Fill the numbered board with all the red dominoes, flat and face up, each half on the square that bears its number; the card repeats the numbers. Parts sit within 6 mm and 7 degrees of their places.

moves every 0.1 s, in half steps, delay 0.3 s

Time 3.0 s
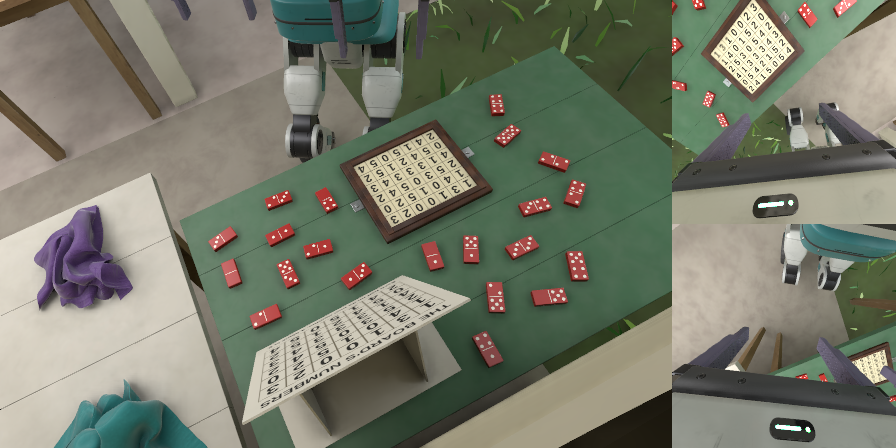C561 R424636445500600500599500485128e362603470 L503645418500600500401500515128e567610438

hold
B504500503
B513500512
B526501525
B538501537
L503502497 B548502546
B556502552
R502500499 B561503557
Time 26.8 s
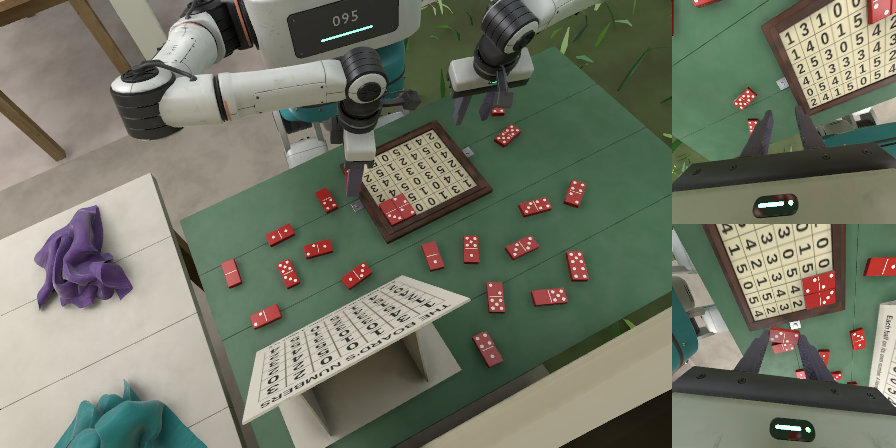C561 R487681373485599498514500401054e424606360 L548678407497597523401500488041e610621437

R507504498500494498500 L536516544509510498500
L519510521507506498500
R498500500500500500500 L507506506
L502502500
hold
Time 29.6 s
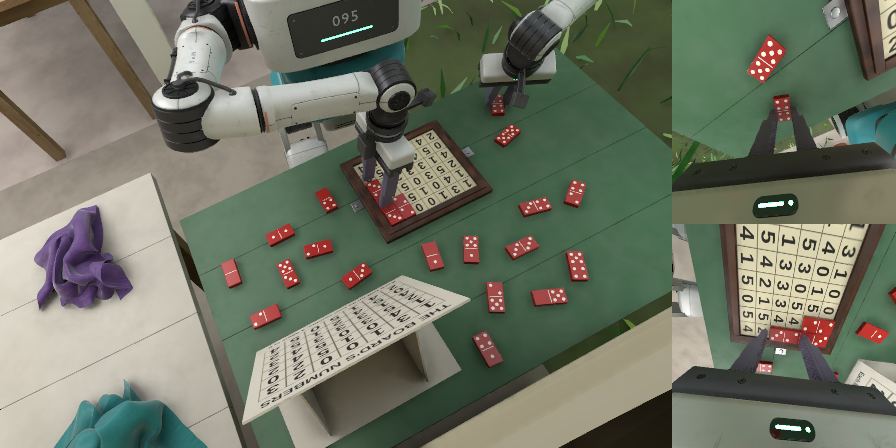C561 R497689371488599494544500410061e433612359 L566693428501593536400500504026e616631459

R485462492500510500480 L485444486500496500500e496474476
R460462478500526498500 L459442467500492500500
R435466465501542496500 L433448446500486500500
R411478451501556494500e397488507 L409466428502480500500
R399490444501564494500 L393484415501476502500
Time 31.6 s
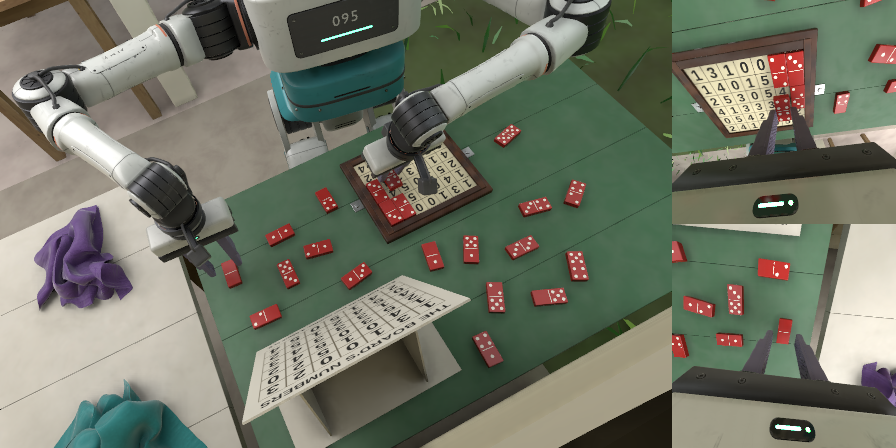C561 R424685332500600500408501461041e367620381 L503683378484593532410500456026e576620399

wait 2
R500506498 L500508500
R500514498e502496499 L500516500
R502522499 L500520500
R502524499 L500520500
R500524500 L500514498
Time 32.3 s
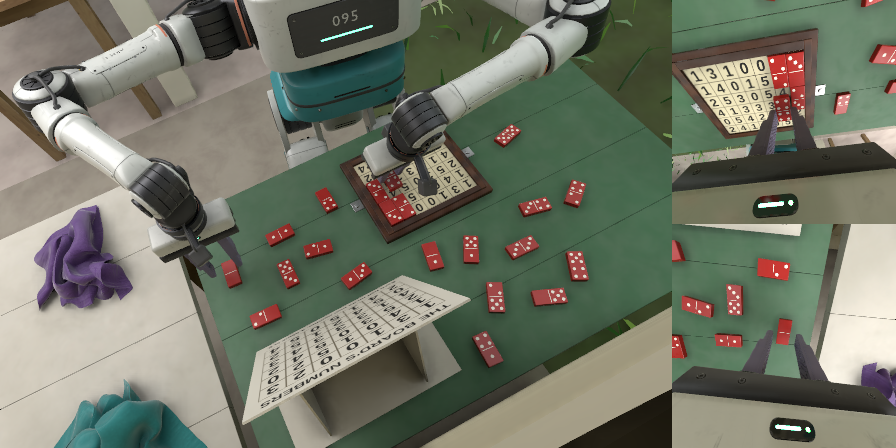C561 R424686332500600500408500461041e367620381 L503684378485593532410500457026e576620399

R500522500 L499508498
R500518500 L499506496
R500512500 L499504496
L499502498
R500502500500500500460 L498502500500500500515
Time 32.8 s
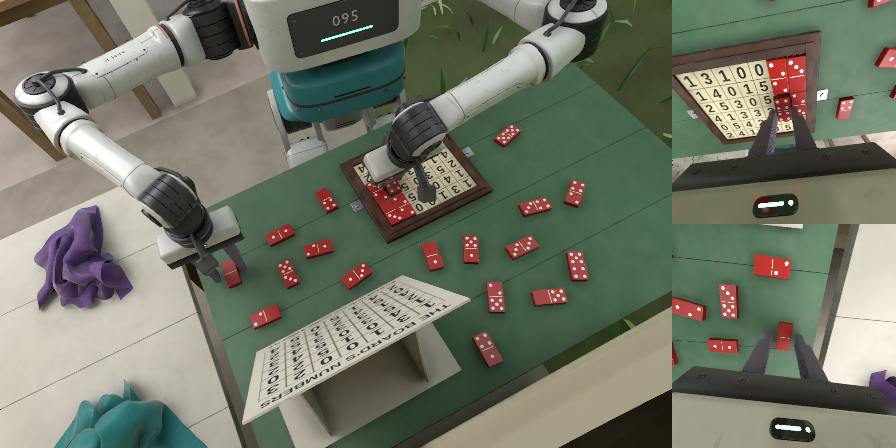C561 R424692332500600500408500461041e367621380 L503688377484593532410500457026e576623398

L500502500500500500507
hold
hold
hold
hold
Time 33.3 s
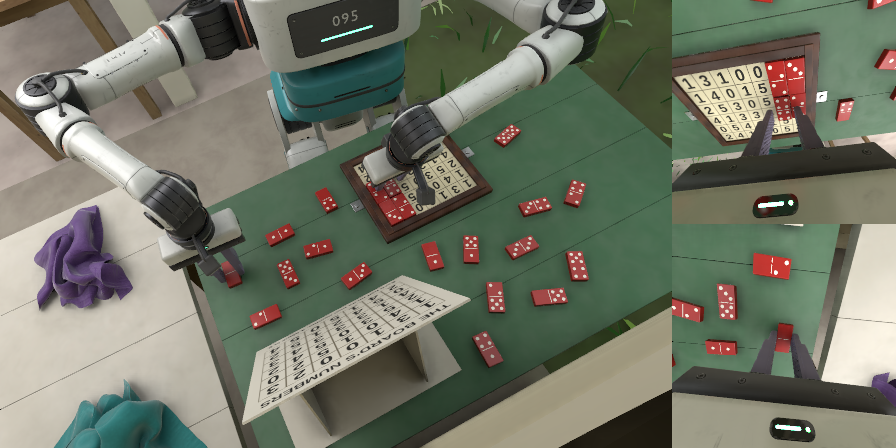C561 R424694332500600500408500461026e367622380 L503689377485593532410500457041e575623398

R500498500 L500498500
R500486500 L500492500
R502472500 L500484500500498500500
R508456502500498500500 L506474501500494500500
R517442506500492500500 L517466506498486500508
R546440516500478500500 L543464519495466497500
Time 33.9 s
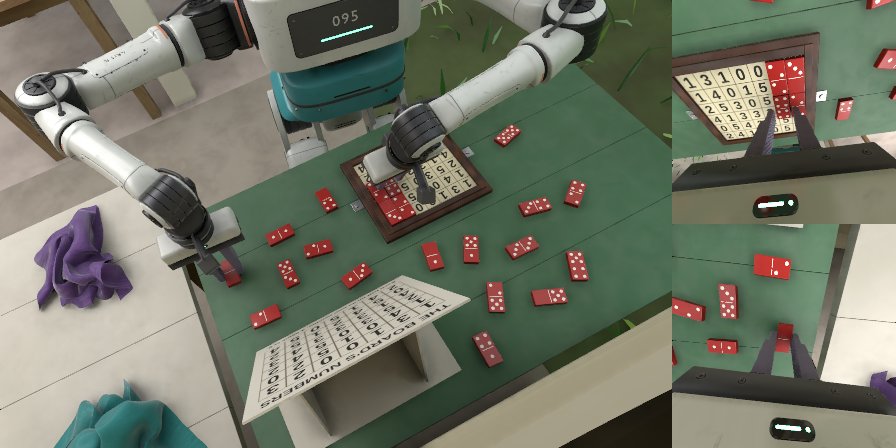C561 R424692332500600500408500461026e367622380 L503687377484593532410500457033e575623398

R574448525500464500500e540466473 L569468530491444494500e587464573
R600466536500452502500e555466462 L595480540490424489500
R617484542500444500500e569472455 L610490548489412485500
R625496544502440499500e580474454 L615498550492406483500
R623500543502440499500e588482454 L617504550496404483500
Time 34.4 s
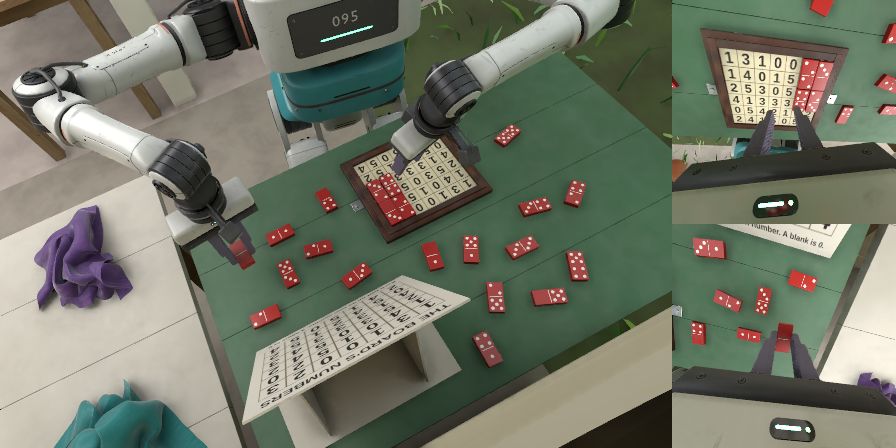C561 R437678336500600499418499443026e372616377 L514679381479596521429500429041e587617407

R624500541500440498500e595486458 L617510550501404482500
R625500544500440498500 L617518550503406480500
R625502544500442498500 L614522547507410481500
R626504542499442498500 L605522543509416482500
R624512541499440498500 L580520535508436485500
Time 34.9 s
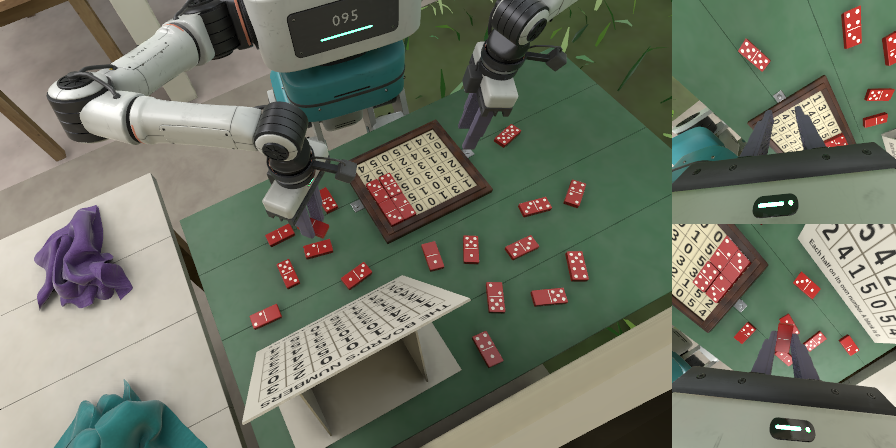C561 R471676347499600500462500407026e395609364 L546680395487599498511500401041e610614443

R623518543500440498500 L554516522506458491500
R618524540500444498500e614512504 L528510511505478495500
R609524536499448498500
R582520527499460498500 L502500500
R551516517499474498500
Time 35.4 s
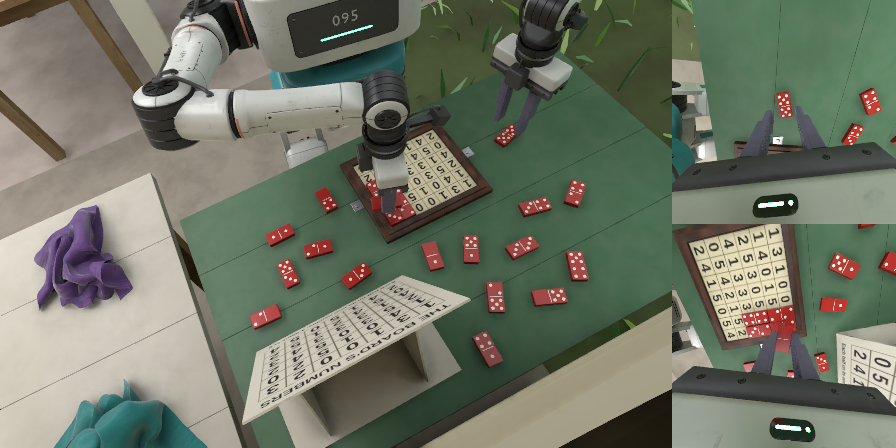C561 R505679360499600501518501402026e427610359 L567685404499600499566500425041e615622462

R525510506500488498500
R508504500
R500502498
L500502500
hold
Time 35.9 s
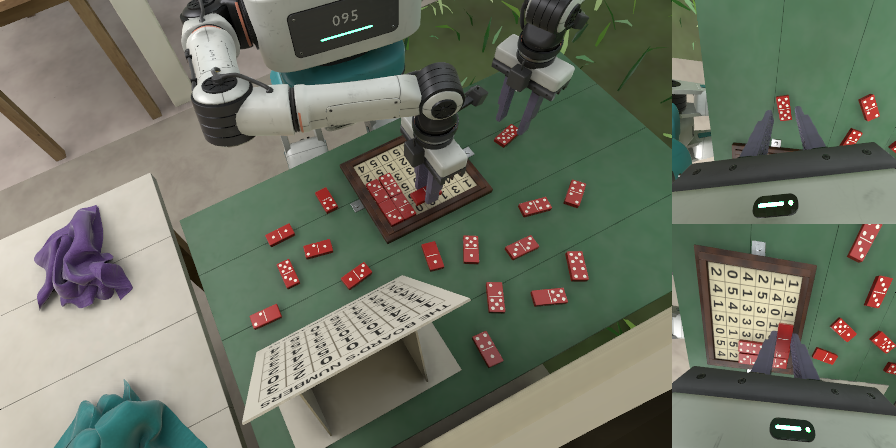C561 R521684365500600500544500410026e446613361 L568685404500600500566500425041e615622462

L500500500
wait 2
R500508500 L500506500
R500516500 L500514500
R500520500 L498520500
R500518498 L499524498
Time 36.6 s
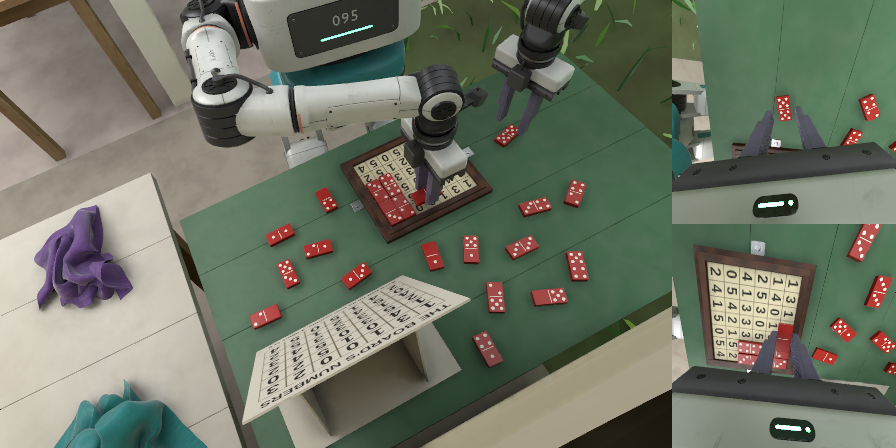C561 R521684365500600500543500410026e446614361 L568685404500600500566500425041e615622462

R499512498 L499524498
R499508498 L500522500
R499506496 L500516502
R499504496 L500512500
R499506496
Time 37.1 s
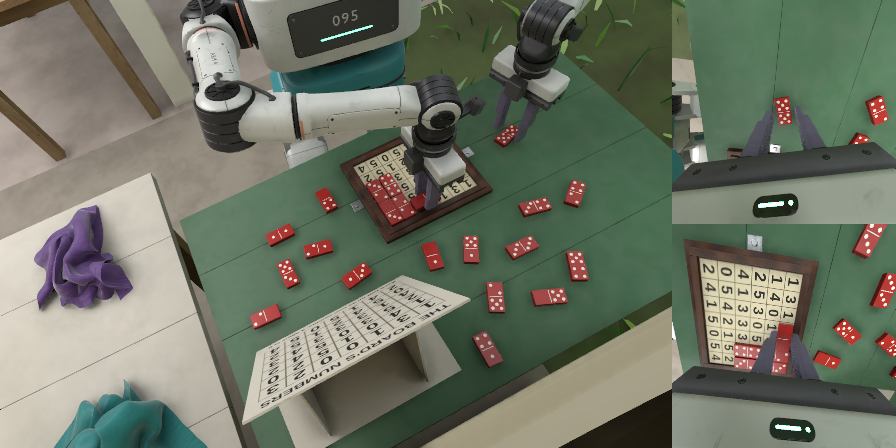C561 R521689364500600500543500410026e446616361 L568691404500600500566500425041e616623462

R499508498500498500515 L500502500500500500460
R500506500500500500507
hold
hold
hold
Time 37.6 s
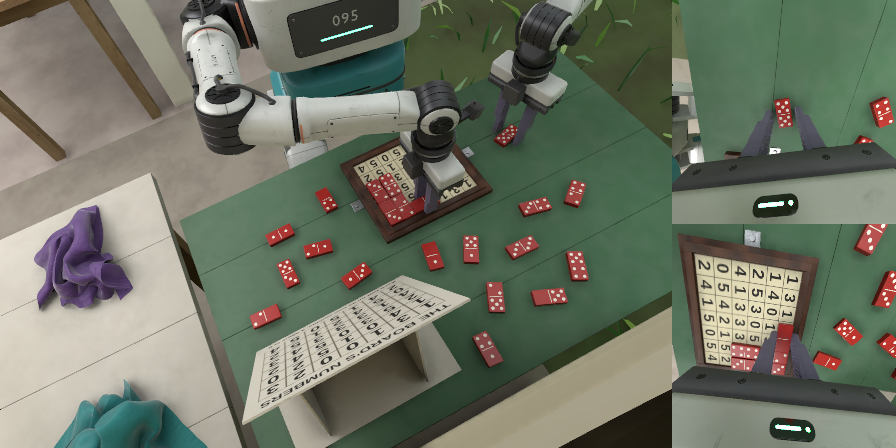C561 R521690363500600500544500410026e446617361 L568693404500600500566500425041e616624462

hold
R500498500 L500498500
R500488500 L500488500
R498474500 L500474500
R495456497500502500500 L497458497500504500500
R486444490500506500536 L485448492500514498500
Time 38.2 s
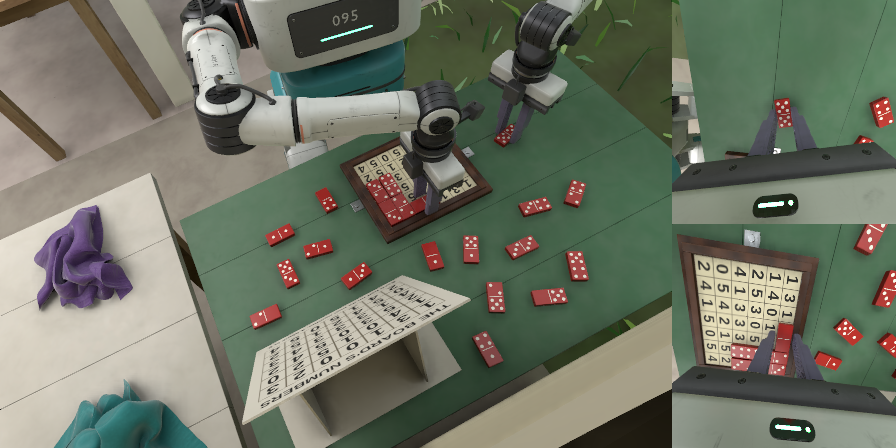C561 R521690364500600500543500410033e446617361 L568693404500600500566500425026e616624462

R463442476500518500500 L464446479500534498500e489456454
R437450462500532500500 L443452465500556500500
R417466446500542500500 L421468453500576500500
R404484439500548500500 L408486446500590500500
R397498435500552500500e404494496 L403498443502594500500
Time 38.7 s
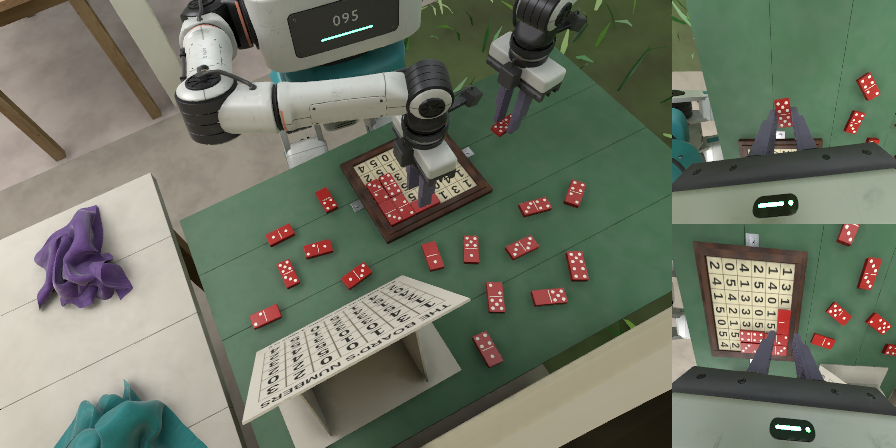C561 R515677360500600500534500406033e441611361 L562681401501600500551499414026e614618457

R397502435500552502500e411496502 L403502443500594502500
R397508435501552502500e416504506 L403510443499596504500
R399518435502552500500 L403516443500594502500
R403522436500550500500 L406520446498590501500e427506414
R409522442500546502500 L414520449498584501500e431510429
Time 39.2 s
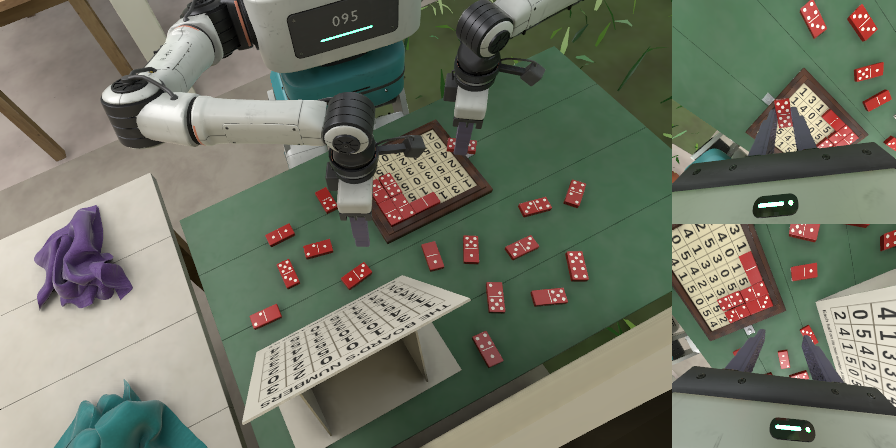C561 R488674343500600500488500401069e417608360 L537678386501600500468501405026e602609428

R433518456500534502500 L436518461498564501500e447512449
R455514472500522502500 L459514473500542502500
R479508486 L483508487500520502500
R493504494500504502500 L497504497498506500500
L500502500
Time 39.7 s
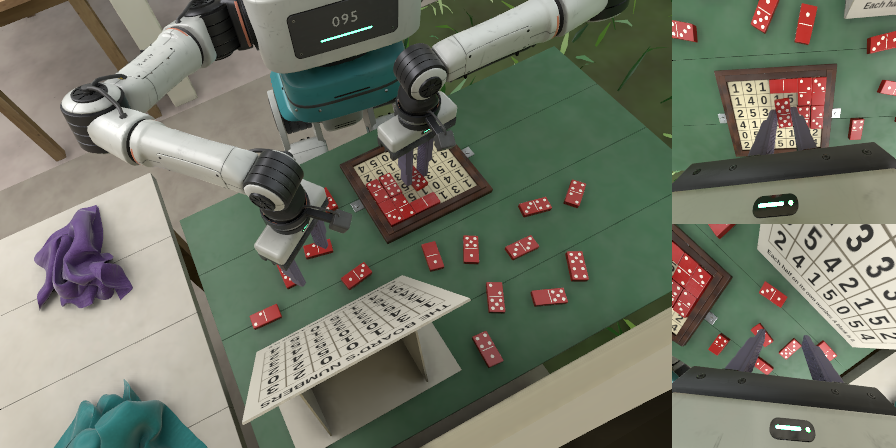C561 R465680328501600500450501414069e398612362 L515683374501600500413501451026e583611406

hold
hold
hold
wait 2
L500508498
L500516498
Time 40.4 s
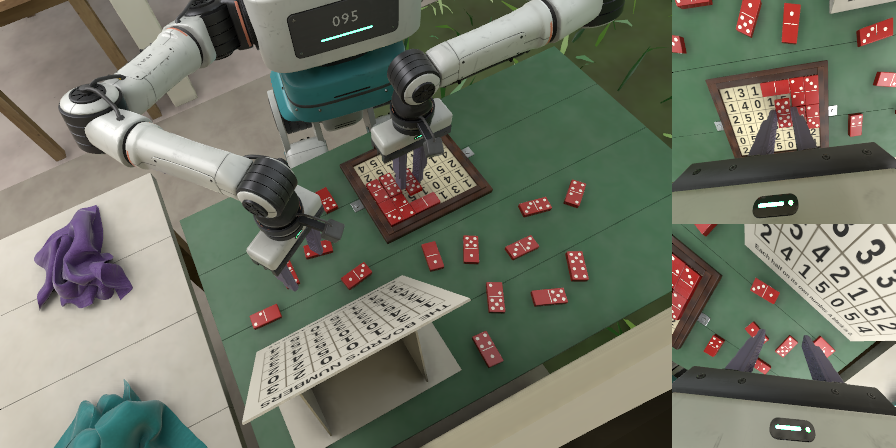C561 R463680327500600500447500415069e397613362 L513684373500600500410500456026e581612404

L500520500
L500518500
L500514498
L499508498
L499504498
L499504496
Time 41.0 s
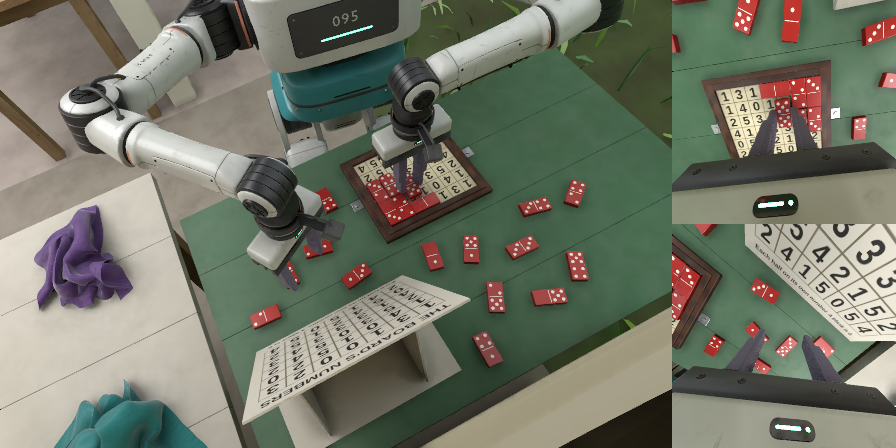C561 R463680327500600500447500415069e397613362 L513688372500600500410500456026e581614404

hold
L500502498500500500515
L500502500500500502507
hold
L500500500500500500500
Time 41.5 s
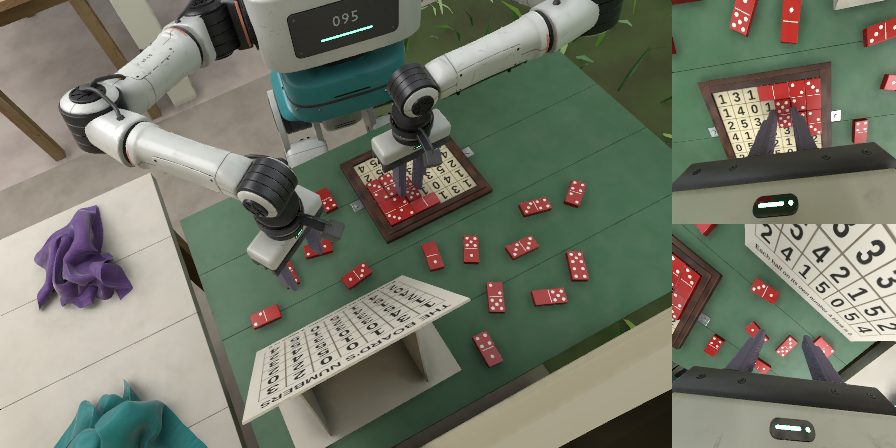C561 R463680327500600500447500415069e397613362 L513689372501600500410500456026e581615403

hold
hold
L500498500
L500492500
L500486498
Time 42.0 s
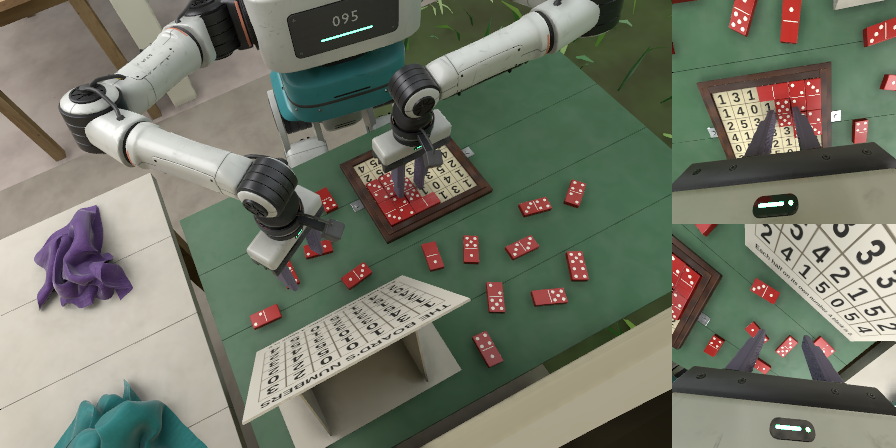C561 R463680327500600500447500415069e397613362 L513689372500600500410500456033e581615403

L502478492500502500500
L505474479500504500508
L512478443500510500500
L523486409500518500500
R500502500 L529498384500524500500
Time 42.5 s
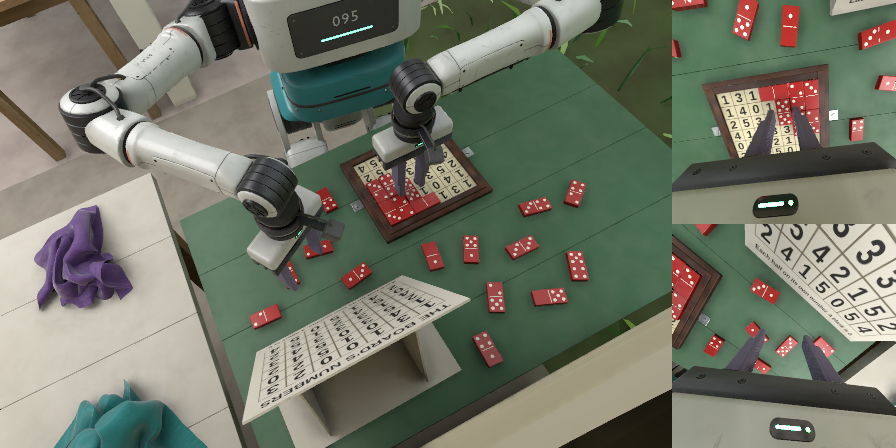C561 R463680327500600500447500415069e397613362 L513686370500600500410500457033e581614403

L532508374500524500500
L526510397498520500500
L518510430498514500500
L509506463
L503504486
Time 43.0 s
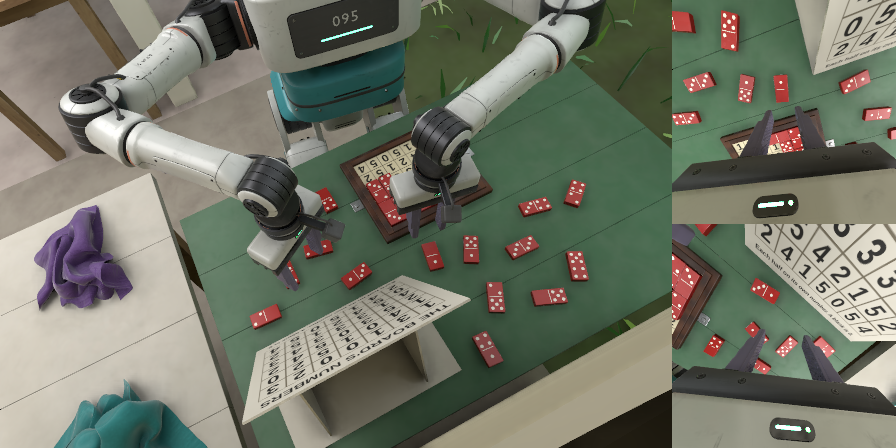C561 R463680327500600500447500415069e397613362 L520684343499600501403500474041e573617398

hold
hold
hold
hold
hold
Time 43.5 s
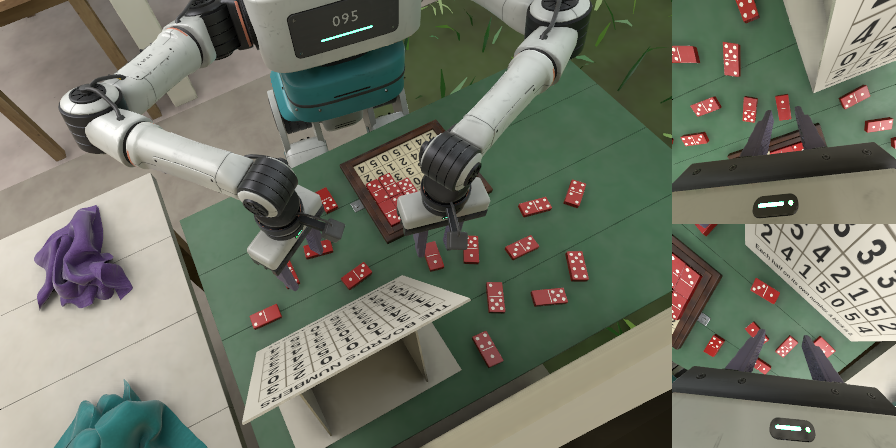C561 R463680327500600500447500415069e397613362 L522685336500600500402500478041e568620395

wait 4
L500508502
L500514500
L500520500500502500500
L500524500e502504500
L502526500
L500522500
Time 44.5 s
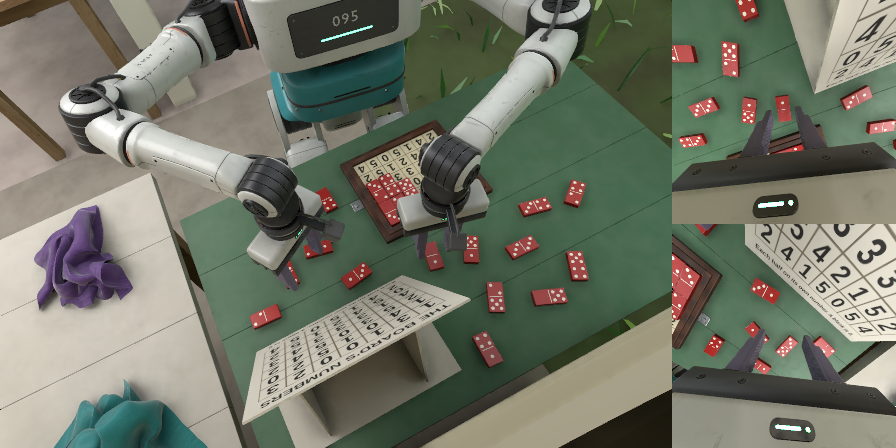C561 R463680327500600500447500415069e397613362 L522687336500600500402500478041e568620395

L500518500
L500510500
L500506500
L500502500500500500460
hold
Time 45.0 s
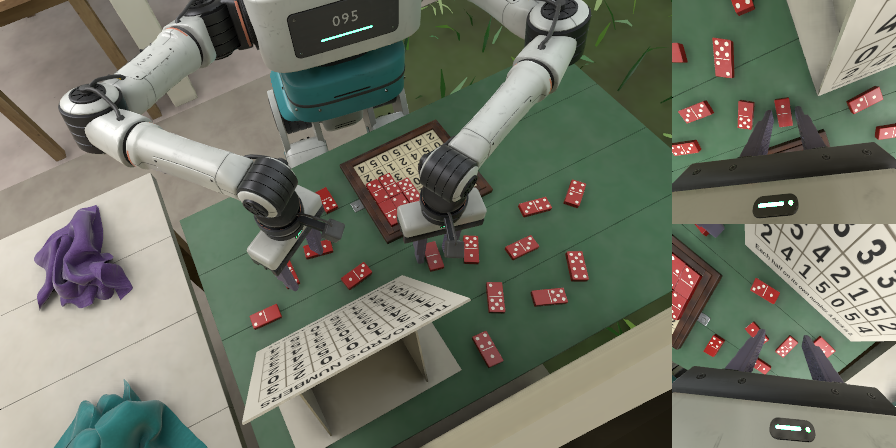C561 R463680327500600500447500415069e397613362 L522693336500600500402500479041e569622395

hold
hold
hold
hold
hold
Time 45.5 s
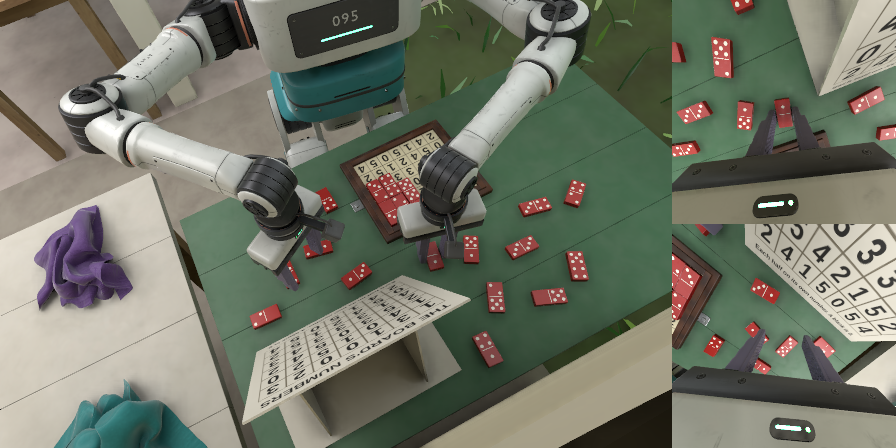C561 R463680327500600500447500415069e397613362 L522693336500600500402500479027e569623395

L500490500
L500478500
L500462508500498500500
L498454524500496500500
L496458563500488498500
L495468602500482498500
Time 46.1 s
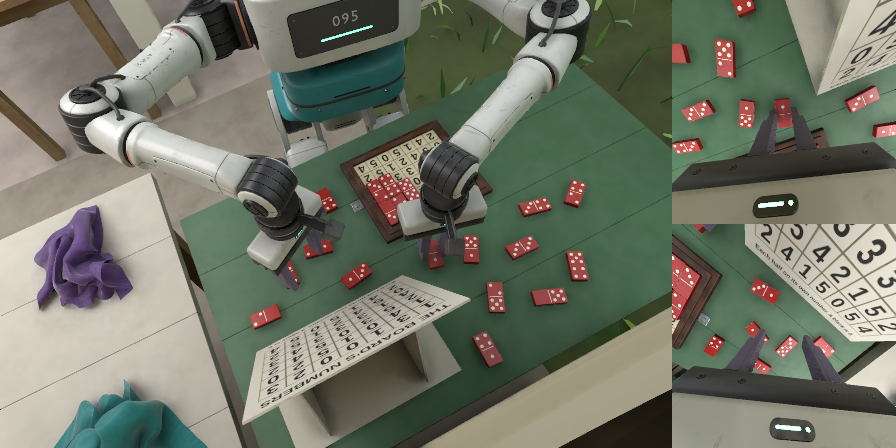C561 R463680327500600500447500415069e397613362 L522690337500600500402500479026e569621395

L492486632502478500500
L491502642504476501500e561482546
L493510616504480501500e543486535
L496510580504486501500
L497508543504492501500
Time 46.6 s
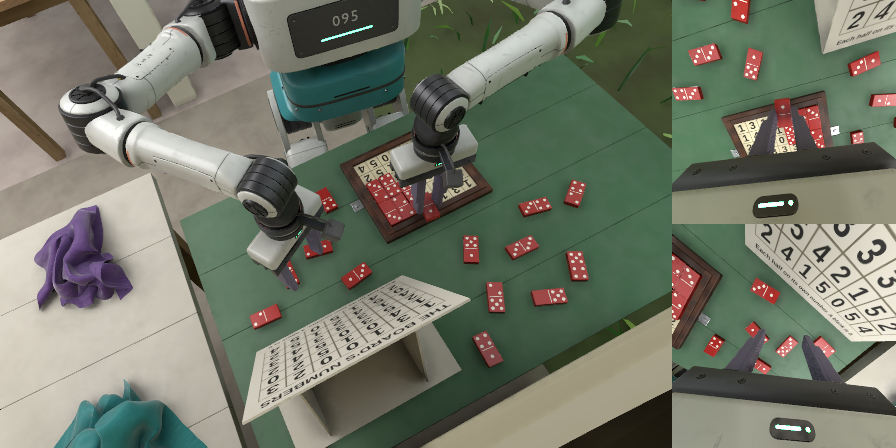C561 R463680327500600500447500415069e397613362 L520682361500600499406500465026e580615403

L499504514
hold
hold
hold
hold
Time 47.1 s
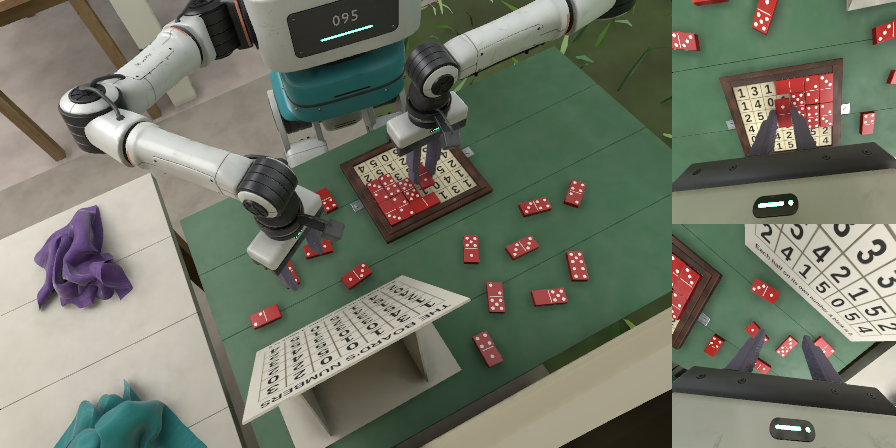C561 R463680327500600500447500415069e397613362 L520684376500600500410500456026e587613408

hold
L500510502
L500516502
L500518500
L500518500
L499514498
L499508498
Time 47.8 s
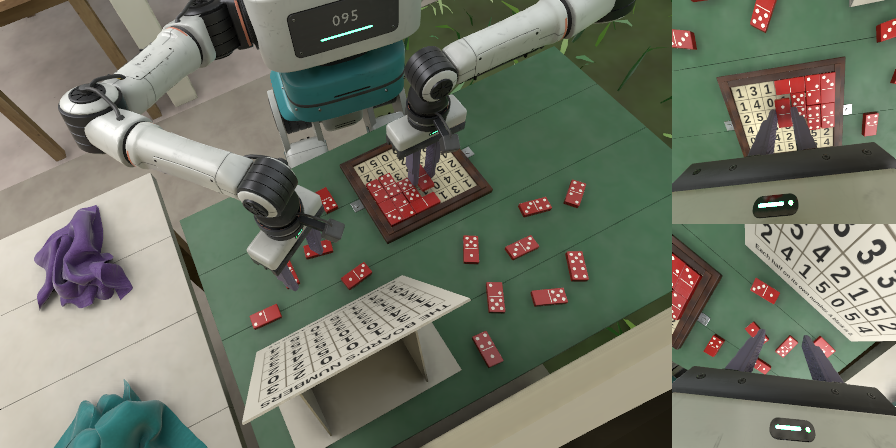C561 R463680327500600500447500415069e397613362 L520686376500600500410500456026e587614408

L499506496
L499504496
L499502498
L500502498498500500515
L500502500498500500507
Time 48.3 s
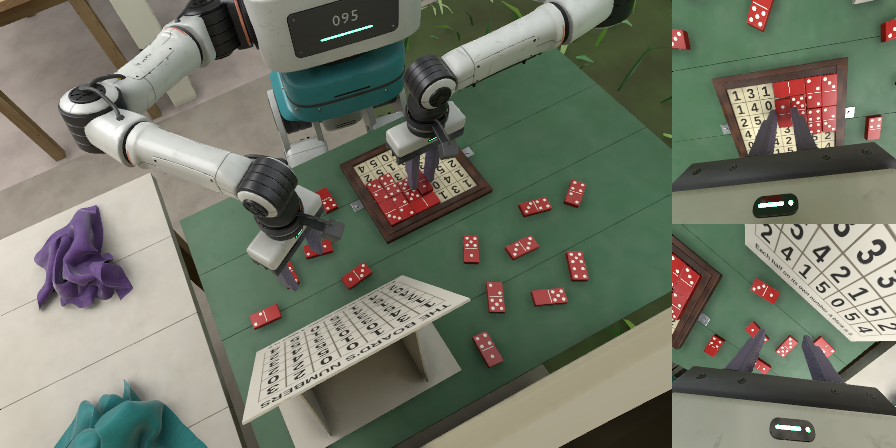C561 R463680327500600500447500415069e397613362 L519689375500600500410500457026e587615407

L500500500
hold
hold
hold
R502500500 L500498500
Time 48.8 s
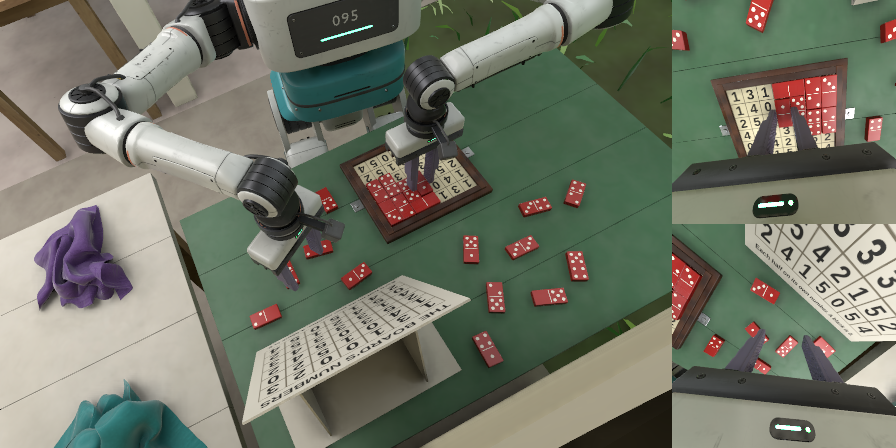C561 R463680327500600500447500415069e397613362 L519690375500600499410500457033e587616407

R512504501500506500500 L500488500
R531510502500514500500 L502476500
R564514502500532500500 L509460498500498500500
R588516502500546500500 L518448492502496500508
R588516504498544500500 L550446480500492500500
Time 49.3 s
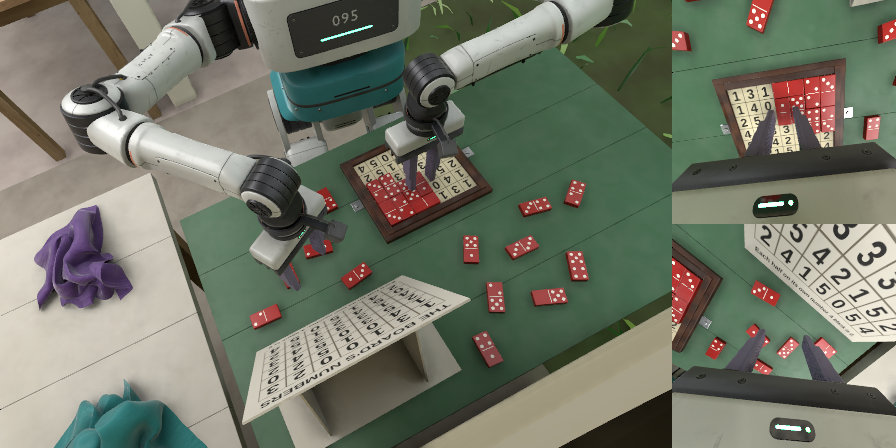C561 R465681328500600500444500417069e398613362 L519688375500600499410500457033e587615407

R567514503498534500500 L583454467500486500500
R539508502499518498500 L612470458500480500500e544498548
R515504500500506498500 L630488450500476500500e544506548
L637504446500474500500e537514540
R500500500 L639516446500476498500
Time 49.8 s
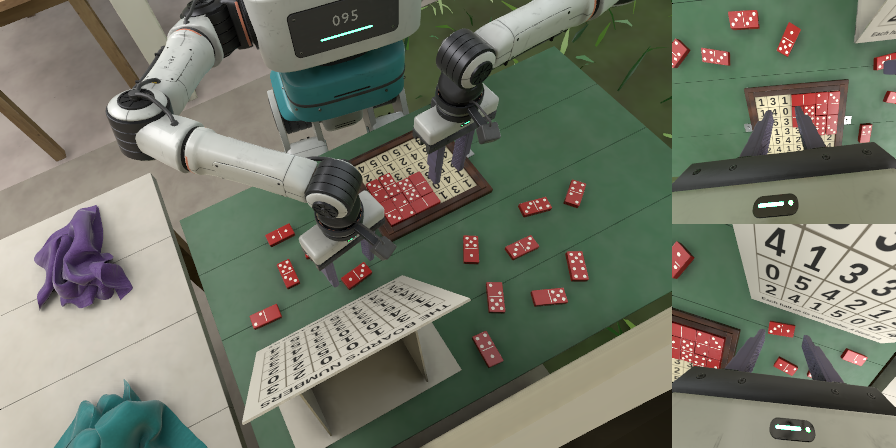C561 R485685328499600500419499441069e415613358 L533675369500600500414500449041e592611413

L634522449500476498500
L623524453499478498500
L594520464499484498500
L562516476499490498500
L530510487499494498500
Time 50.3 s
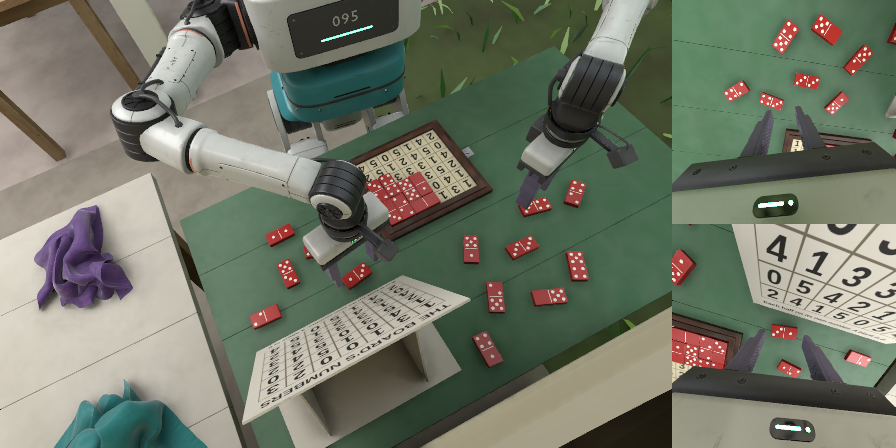C561 R486685328500600500419500442069e417614358 L570677355499600501428500431041e601615423

L510504494
L500502498
hold
hold
hold
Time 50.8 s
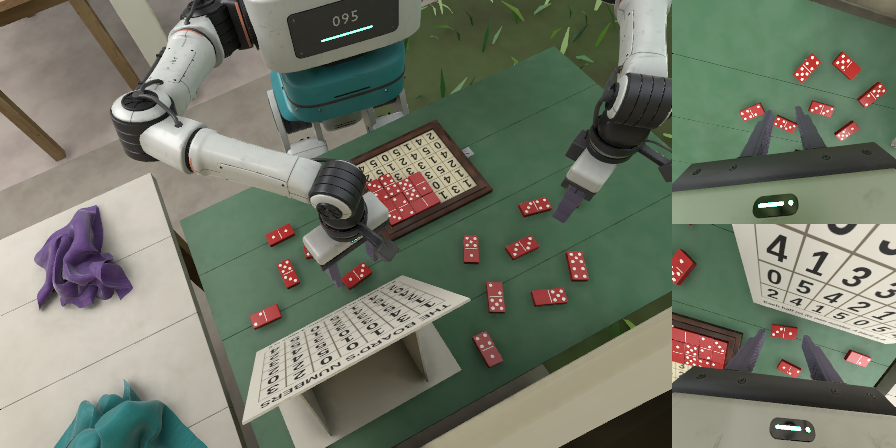C561 R485685328500600500419500442069e417614358 L581680351500600500433500426041e602618423

hold
R500506500
R500514500
R500522500
R502524500
R502524499
R500522500
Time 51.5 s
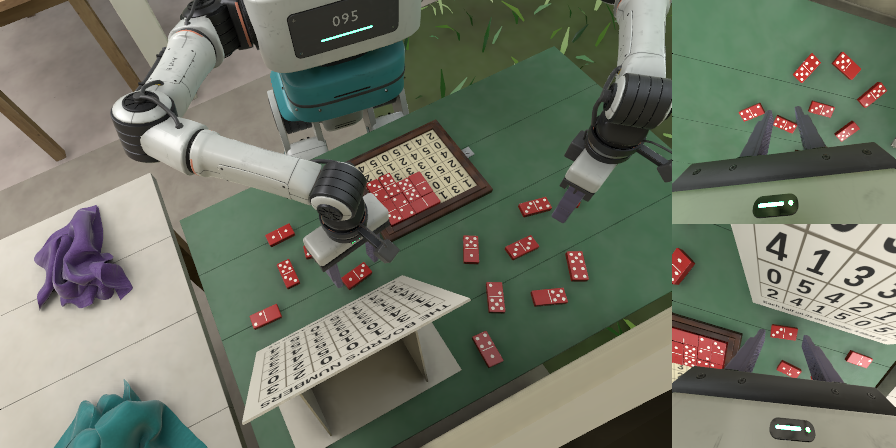C561 R485687328500600500419500442069e417615358 L581680351500600500433500426041e602618423

R500516500
R500512500
hold
R500504500500500500460
R500500500500500500460
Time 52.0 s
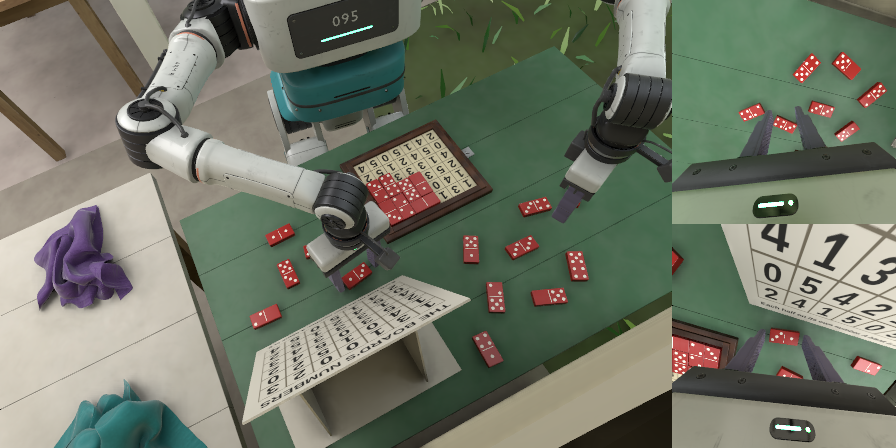C561 R486693328500600500419500442069e417617357 L581680351500600500433500426041e602618423

R500500500500500500460
hold
hold
R500500500500500500490
R498498500500500500490
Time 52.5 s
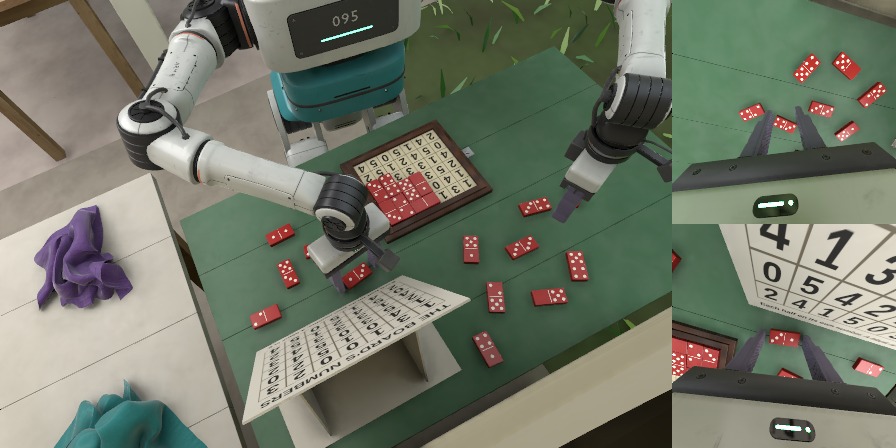C561 R486694328500600500419500442058e417618357 L581680351500600500433500426041e602618423

R498488500500500500490
R502474500e505480503
R507458504
R515446514500502500500
R537444534500504500500
R564452557500506502500
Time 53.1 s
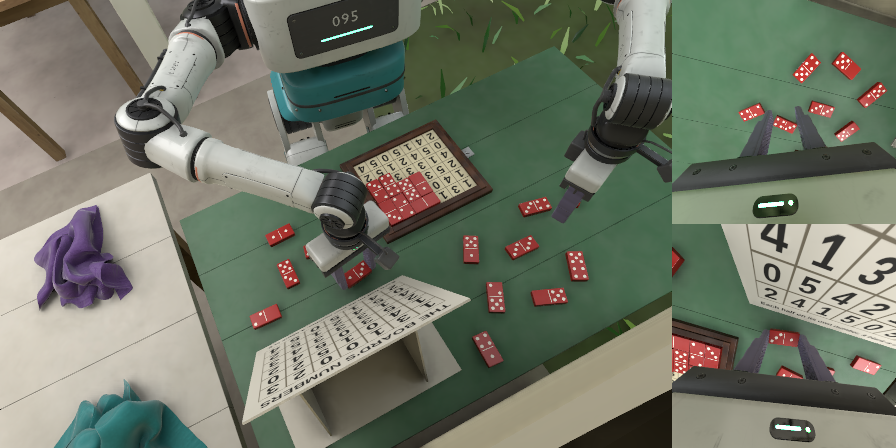C561 R486691328500600500419500442054e417616357 L581680351500600500433500426041e602618423

R587468580500508502500
R601488591500510500500
R606504597500512498500
R606516597500512498500
R601520591500510498500
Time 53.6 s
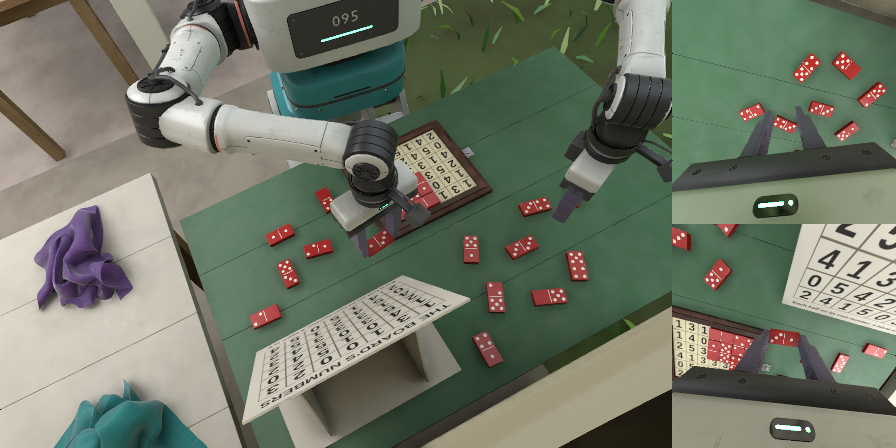C561 R499678340499600500416499446054e427608359 L581680351500600500433500426041e602618423

R594522584500508498500
R572518566500506498500
R545514542500506498500
R522508520
hold
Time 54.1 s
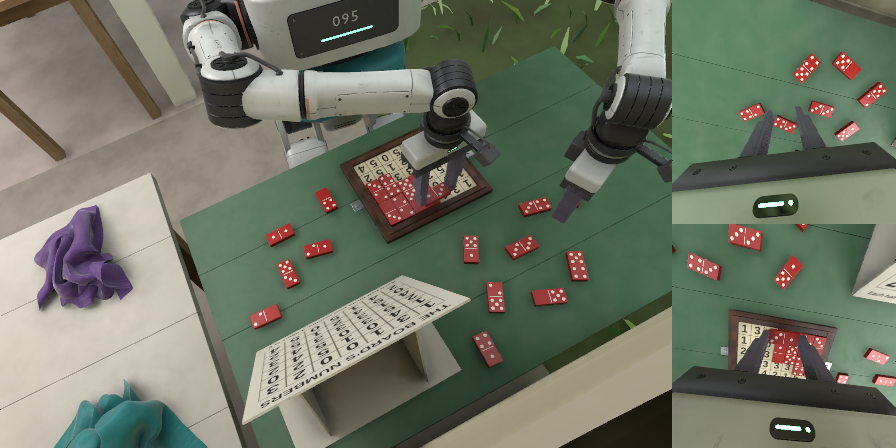C561 R527682365499600500411499454054e452609366 L581680351500600500433500426041e602618423

hold
hold
R500500500
hold
hold
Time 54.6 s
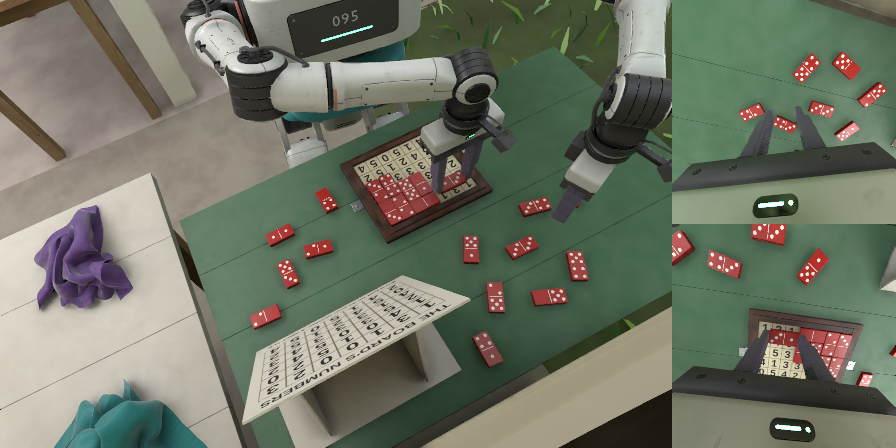C561 R533684371500600500410500457054e458610368 L581680351500600500433500426041e602618423

R500508500
R500516500
R500520500
R500518500
R500514498
R499510496
R499506496
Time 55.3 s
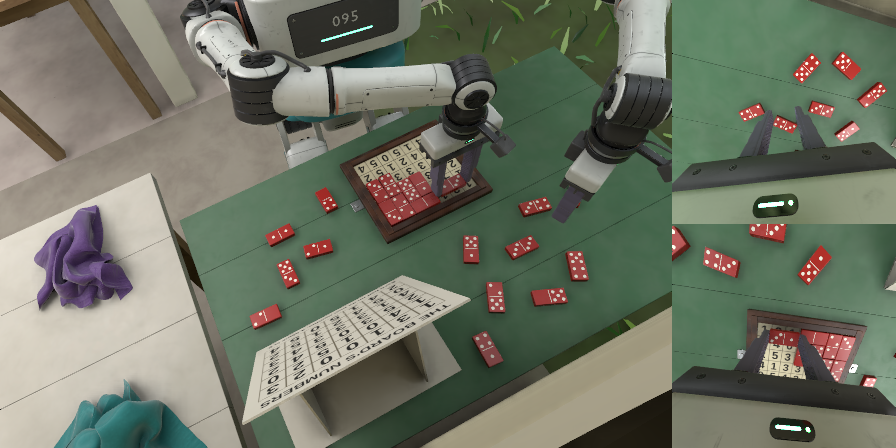C561 R533687371500600500410500457054e459611368 L581680351500600500433500426041e602618423

R499502496
R499502498
R499502498500500500514
R500502500500498500507
R500500500
